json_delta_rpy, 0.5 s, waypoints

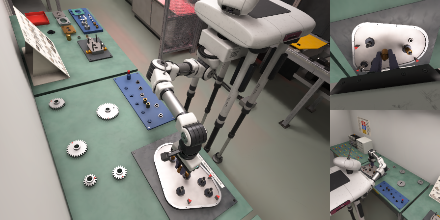R 667 399 101, 0 -1 -100, 4 -100 1, 19. Base. Camera 1008 650 832, -44 -53 -72, -84 53 13

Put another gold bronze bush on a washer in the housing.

{"arm": {"position": {"x": 18.0, "y": 53.3, "z": -9.4}, "rotation": {"roll": 0.3, "pitch": -0.6, "yaw": 0.0}, "grip": 0.00}, "base": {"forward": -0.1, "left": -0.2, "turn_left": 0.0}}
